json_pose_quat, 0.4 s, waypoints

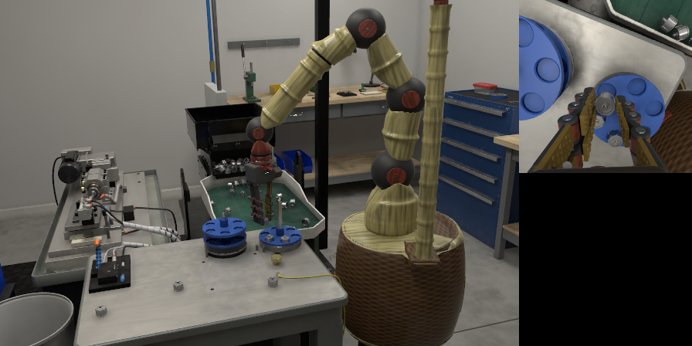R 427 9 93, 0 0 -100, -72 -69 0, 26. Base. Camera 275 1406 690, 11 -95 -31, -99 -10 -4
{"arm": {"position": [0.427, 0.009, 0.093], "rotation": [0.000, 0.919, -0.394, -0.001], "gripper": 0.026}, "base": [0.000, 0.000, 0.000]}

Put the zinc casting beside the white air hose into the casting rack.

{"arm": {"position": [0.425, 0.009, 0.068], "rotation": [-0.001, 0.919, -0.395, 0.000], "gripper": 0.000}}
